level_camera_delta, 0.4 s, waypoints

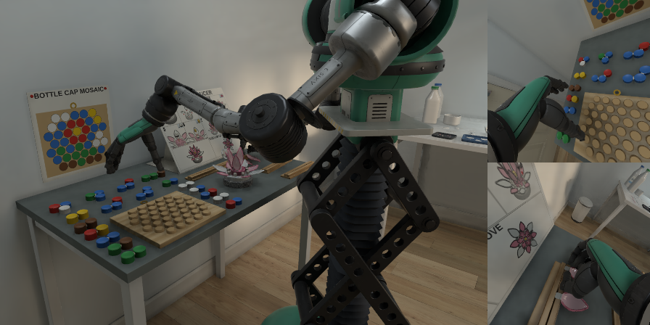R 13 461 1443, -20 97 12, 62 3 78, 10, tips 17 29 107, 18 65 108, 6 43 74, -9 40 65, -21 39 60. L -270 310 868, 0 100 0, 100 0 0, 96, tips 15 12 123, 21 -106 124, 4 -106 125, -13 -107 122, -28 -104 102. Base. Camera 476, 0 32 95, 100 -1 0

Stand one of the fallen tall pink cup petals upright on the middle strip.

R502468489497488497507t500496500i499505500m500500500r500499499l500500500 L500500500500500500500 B500500500
